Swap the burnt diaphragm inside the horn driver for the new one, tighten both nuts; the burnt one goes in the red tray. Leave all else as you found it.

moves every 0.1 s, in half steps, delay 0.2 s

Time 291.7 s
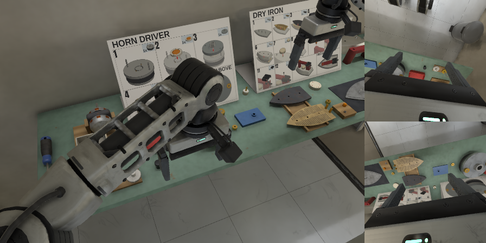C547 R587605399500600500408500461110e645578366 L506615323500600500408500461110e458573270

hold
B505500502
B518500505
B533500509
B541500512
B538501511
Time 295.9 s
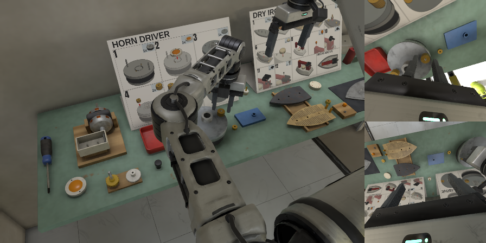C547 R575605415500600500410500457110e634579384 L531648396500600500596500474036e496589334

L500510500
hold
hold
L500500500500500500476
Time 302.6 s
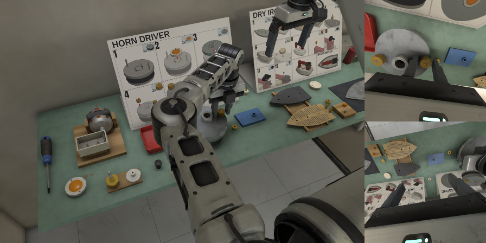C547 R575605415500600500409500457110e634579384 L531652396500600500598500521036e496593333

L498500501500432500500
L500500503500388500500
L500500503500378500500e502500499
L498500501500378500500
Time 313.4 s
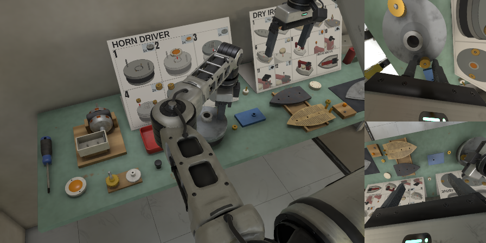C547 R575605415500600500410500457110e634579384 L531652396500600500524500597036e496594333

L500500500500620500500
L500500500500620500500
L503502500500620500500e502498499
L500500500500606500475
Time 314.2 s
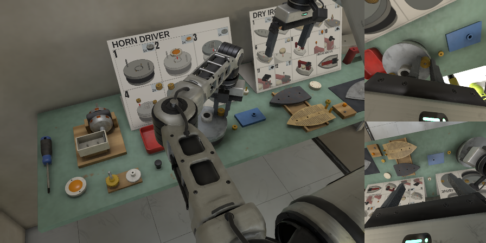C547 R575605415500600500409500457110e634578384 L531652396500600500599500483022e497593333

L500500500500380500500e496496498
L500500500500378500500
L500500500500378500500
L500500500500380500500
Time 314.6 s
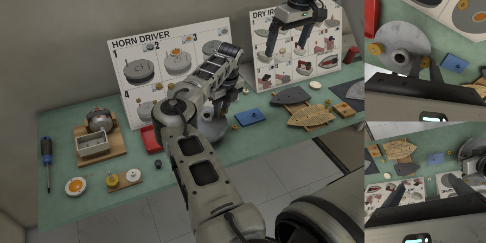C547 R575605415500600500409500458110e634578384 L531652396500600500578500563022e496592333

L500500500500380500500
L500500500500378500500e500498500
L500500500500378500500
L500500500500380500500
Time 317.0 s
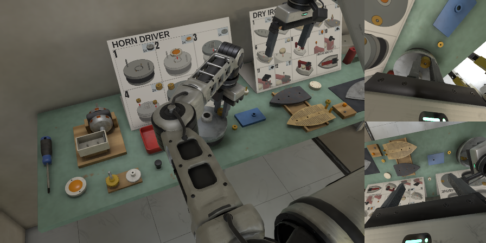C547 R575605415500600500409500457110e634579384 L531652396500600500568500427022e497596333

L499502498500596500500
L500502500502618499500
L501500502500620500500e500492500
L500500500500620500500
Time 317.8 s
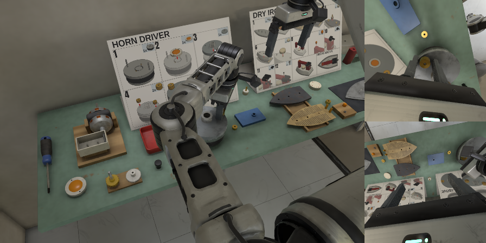C547 R575605415500600500409500457110e634578384 L531652396500600500452500412036e496595333

L498500501500622500500
L500500500500620500500e501496502
L500500500500620500500
L500500500500622500500
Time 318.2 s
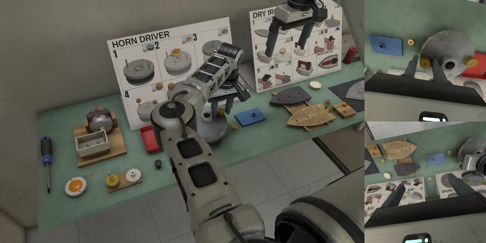C547 R575605415500600500409500457110e634578384 L531652396500600500401500483036e496595333

L500502500500622500500e500496500
L502500499500622500500
L500498500501622502500
L500500500500622500500
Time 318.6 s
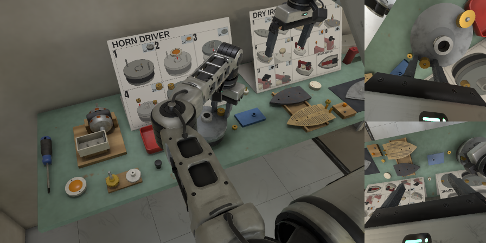C547 R575605415500600500409500457110e634578384 L531652396500600500418500557036e496594333

L500500500500604500476e498494501
L500500500500522500500
L500498500500432500500
L500498500500388500500
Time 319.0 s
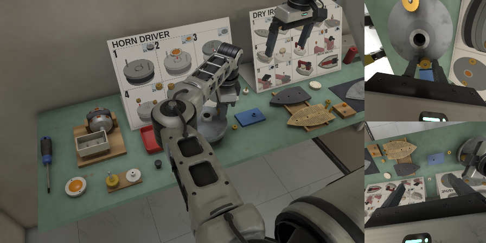C547 R575605415500600500409500458110e634579384 L531652396500600500500500600024e496593333

L500498500500378500500e500496500
L500498500500378500500
L500498500500378500500
L500498500500378500500
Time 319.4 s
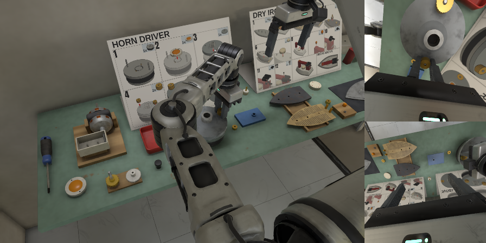C547 R575604415500600500410500457110e634579384 L531652396500600500439500579022e496593333

L498496501500378500500
L498496501500378500500e500498500
L498496501500378500500
L498496501500378500500
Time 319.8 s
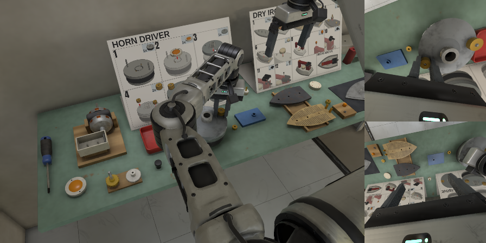C547 R575605415500600500410500457110e634579384 L532652396500600500400500502022e496595333

L498496501500378500500e500496500
L498496501500378500500
L498496501500378500500
L500496500500378500500
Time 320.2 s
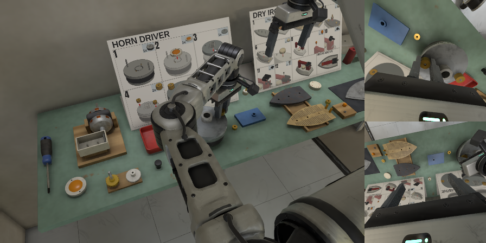C547 R575605415500600500409500457110e634578384 L532652396500600500436500423022e496595333

L500500500500378500500
L500500500500380500500e499500498
L500500500500388500500
L500496500500428500500
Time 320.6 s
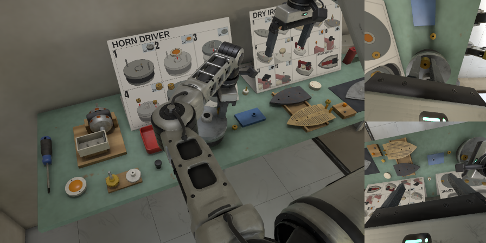C547 R575605415500600500410500457110e634578384 L531652396500600500509500400022e497596333

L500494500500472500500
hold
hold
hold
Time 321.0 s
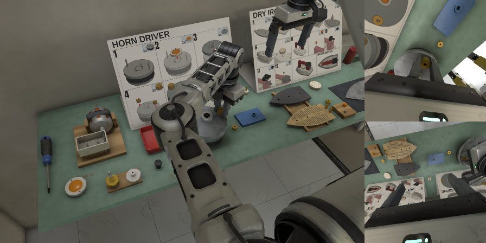C547 R575605415500600500410500457110e634578384 L531651396500600500568500427022e497596333

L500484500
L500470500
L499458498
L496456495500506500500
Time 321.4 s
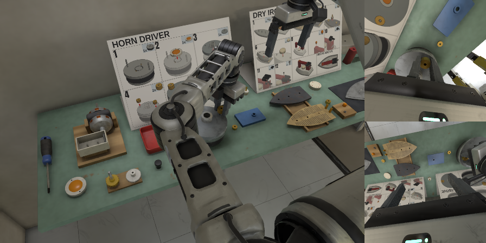C547 R575605415500600500409500457110e634578384 L531649396500600500568500427023e497595333

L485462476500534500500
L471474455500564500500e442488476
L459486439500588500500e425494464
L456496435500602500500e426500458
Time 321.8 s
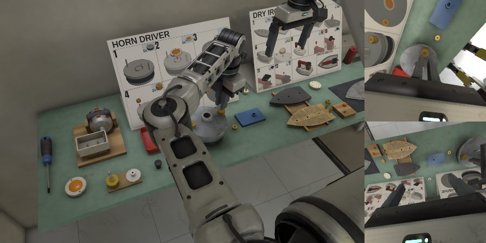C547 R575605415500600500410500457110e634578384 L530641394500600501560500420012e493591332

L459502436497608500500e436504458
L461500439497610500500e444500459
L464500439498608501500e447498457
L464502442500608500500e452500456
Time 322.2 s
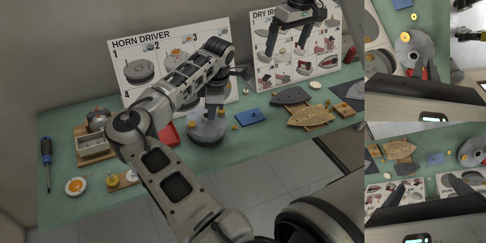C547 R575604415500600500410500457110e634578384 L520639380500600500483501401012e478591324

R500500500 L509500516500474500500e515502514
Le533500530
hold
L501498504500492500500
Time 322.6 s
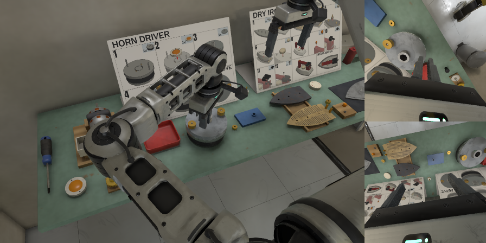C547 R575605414500600500410500457110e634578384 L518639375501600501459501409012e471591318

hold
L506502508500496500530
L519506528499484498500
L530508550499468498500
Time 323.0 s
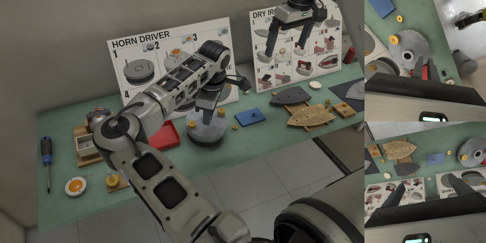C547 R575605415500600500410500457110e634579384 L518639377500600500466500406012e474590320

L542510569500454500500
L548512574500450500500
L543510563500464500500
L529506545501480502500
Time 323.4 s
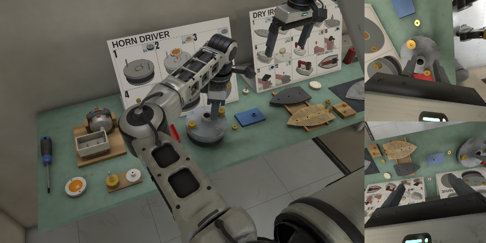C547 R575605415500600500409500457110e634579384 L526641388501600500491500400042e483591327

L512502523
hold
hold
L500500500
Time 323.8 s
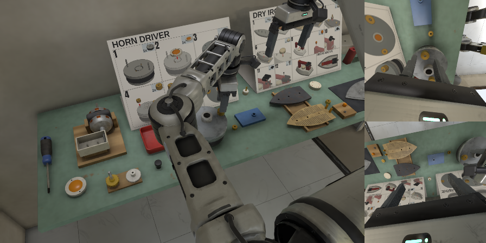C547 R575605415500600500410500457110e634579384 L531642396500600499504499400042e496591333

L503506500500498500494
L504524502
L505540504500498500500
L504542502
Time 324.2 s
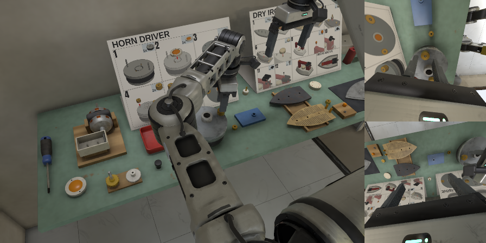C547 R575605415500600500410500457110e634579384 L531643396500600500505500400036e496591333

L503532500
L502520499
L500508500
hold
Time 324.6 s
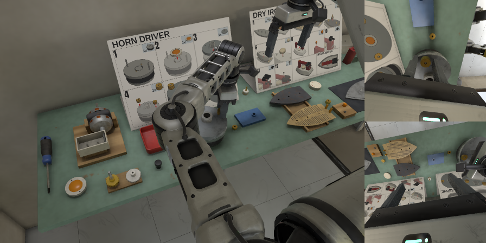C547 R575605415500600500410500457110e634579384 L532651397500600500506500400036e497595333

hold
L500500500500500500476
hold
hold
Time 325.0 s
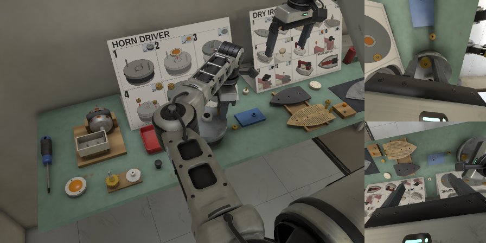C547 R575605415500600500410500457110e634579384 L532651397500600500506500400036e497596333

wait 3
L498496501
L498492501
hold
hold
L498496501500500500514
L500502500
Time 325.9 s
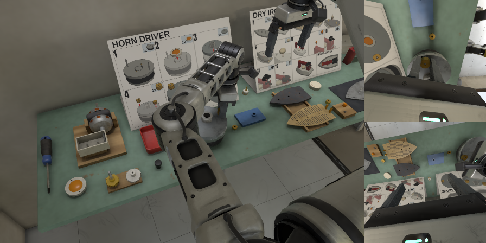C547 R575605415500600500409500457110e634579384 L532651396500600500505500400022e497596333

hold
hold
hold
hold
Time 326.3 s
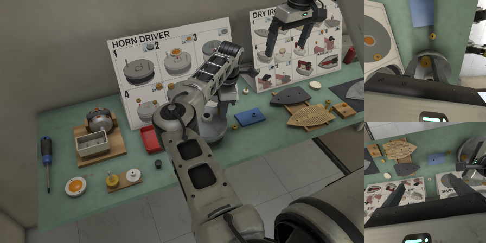C547 R575605415500600500410500457110e634579384 L532651397500600500505500400036e497596333

hold
L500502500500550500500e499494498
L500502497502598499500
L500500497502618499500
L500500500500622500500e500496500
L500500500500622500500
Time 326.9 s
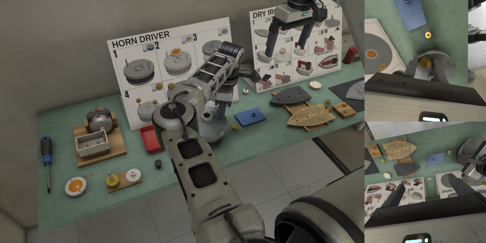C547 R575605415500600500410500457110e634578384 L532651396501600500471500404036e497595333

L500500500500622500500
L500500500500622500500e500494500
L500500500500622500500
L500500500501620502500
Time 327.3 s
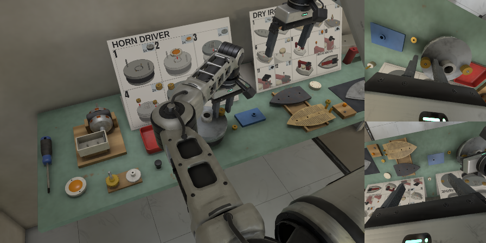C547 R575605415500600500409500457110e634578384 L532651396501600500407501463036e496595333

L500500500500620500500e500494500
L500500500500622500500
L501500502500606500476
L500500500500522500500
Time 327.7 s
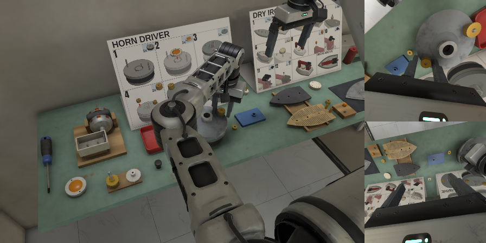C547 R575605415500600500409500457110e634578384 L532652396500600500413500549036e496594333

L502500499500432500500e499500498
L502500499500388500500
L502498499500378500500
L502498499499378498500e501502502
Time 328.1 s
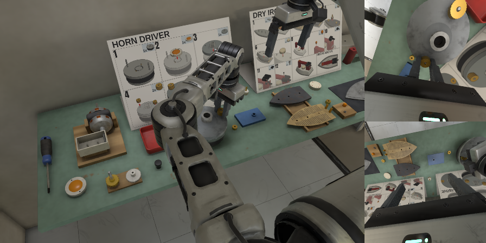C547 R575605415500600500410500457110e634578384 L532651396500600500424500565022e497594333

L503498498499378498500
L503500498499378498500
L503500498500380500500e501502502
L503500498499380498500
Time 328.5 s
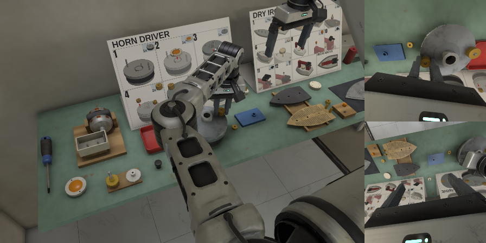C547 R575605415500600500410500457110e634578384 L532651397500600500402500481022e497594333

L503498498499380498500
L503498498499378498500e500500500
L504498499500386500500
L504496499500428500500
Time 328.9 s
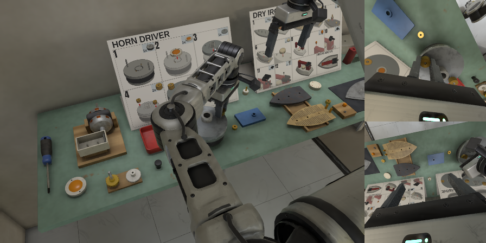C547 R575605415500600500409500457110e634578384 L531651396500600500453500412022e497595333

L504494499
L504494499
hold
L503496500
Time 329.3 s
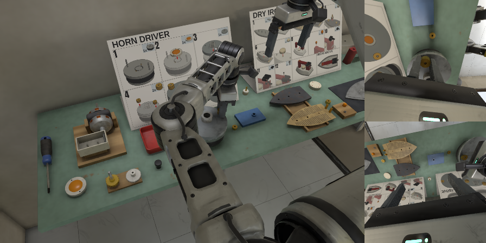C547 R575605415500600500410500457110e634578384 L531651396500600500506500400022e497595333

hold
L503494500
L503484500
L503472500
L503460500
L500454497500504497500
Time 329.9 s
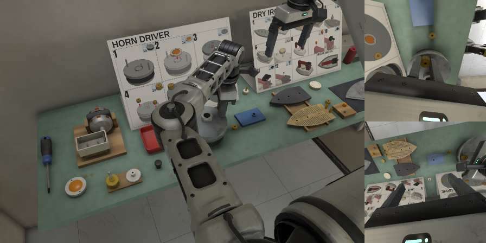C547 R575605415500600500410500457110e634578384 L531650396500600500506500400022e497594333

L486460478500528500500
L469474456500558500500e443488478
L458486441500582500500e425492464
L455496434500596500500e422498456
